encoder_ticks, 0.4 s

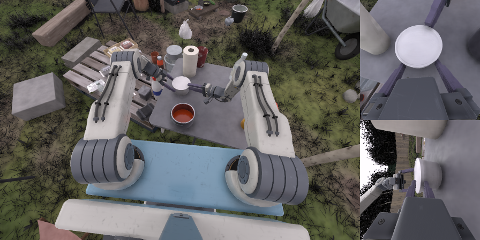R joints 4 88 73 106 69 -71, 836 -1 77, 41 87 -26, -11 -24 -96, 21. L joints 9 87 48 51 59 -124, 859 110 53, 9 -65 -75, -99 -12 -1, 80. Torso joints 730. Camera 224 6 752, 47 4 -88, 10 -100 0
2088,3049,2883,3252,2829,1237,21,2146,3034,2590,2624,2716,633,80,730

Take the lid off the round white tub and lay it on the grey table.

2089,3049,2882,3245,2828,1236,20,2148,3057,2546,2610,2754,640,80,730
